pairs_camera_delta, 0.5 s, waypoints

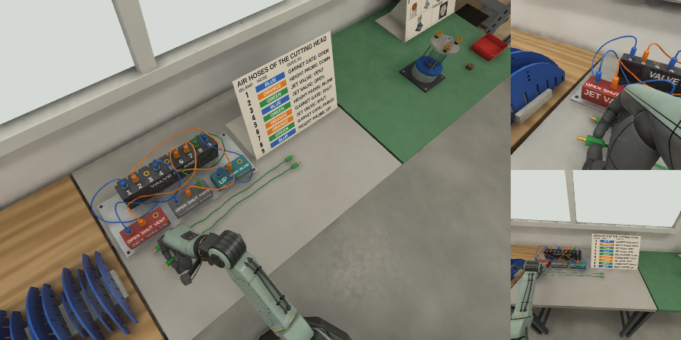R -246 264 884, -37 67 64, -67 -67 32, 2, tips 23 39 128, 25 67 129, 8 53 78, -13 50 70. Base. Camera 948, 7 -47 -88

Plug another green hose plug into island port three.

position x=-14 y=-131 z=-84 rotation rx=+27.3 ry=+14.8 rz=-11.0 grip=-2 thumb thumb_x=+0 thumb_y=+5 thumb_z=-1 index index_x=+1 index_y=-5 index_z=-2 middle middle_x=+0 middle_y=+1 middle_z=-2 ring ring_x=+0 ring_y=+1 ring_z=-2 | base forward=+0 left=+0 turn_left=+0.0
